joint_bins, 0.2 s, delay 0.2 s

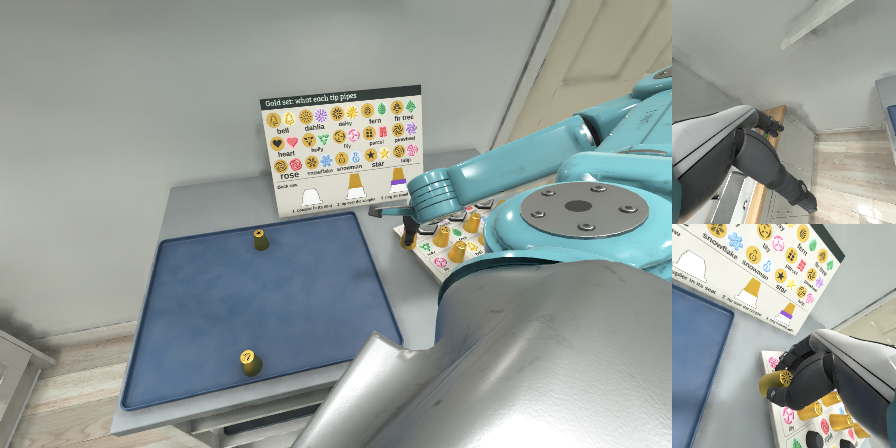R joints 72 107 -106 137 27 -73 120, 251 -512 915, 0 0 -100, 38 -93 0, 23, tips 15 26 124, 21 64 125, 4 64 125. L joints 124 25 -53 64 66 -116 31, 520 226 1427, 0 0 -100, -100 0 0, 96, tips 15 12 123, 21 -106 124, 4 -106 125. Torso joints 347. Base. Head -52 46. Camera 104 -63 1404, 43 -55 -72, -79 -62 0

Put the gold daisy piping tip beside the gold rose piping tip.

122 152 125 126 129 142 128 23 127 127 128 128 128 128 128 128 128 128 128 128 128 128 128 128 255 128 128 128 128 128 128 128 128 128 128 128 128 128 128 128
